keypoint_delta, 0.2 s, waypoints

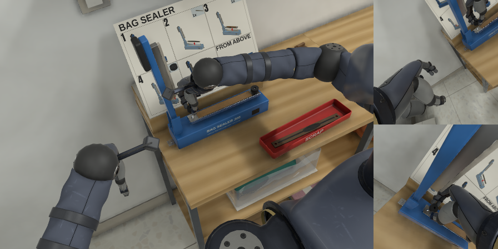R -74 690 683, 0 100 0, -46 0 89, 20, tips 15 29 124, 24 63 125, 6 64 125, -10 42 58, -22 41 53. L -236 627 411, 0 100 0, 41 0 -91, 70, tips 15 -5 124, 24 -89 125, 7 -89 125, -10 -40 66, -21 -39 60. Base. Camera 810, -9 74 66, 99 12 0

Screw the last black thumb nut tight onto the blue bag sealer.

R500513501493500513507500487t501507498i499496499m500498499r500500500l501500500 L500500500502500496498500504t500500500i500501500m500501500r500500500l500500499 B500500500
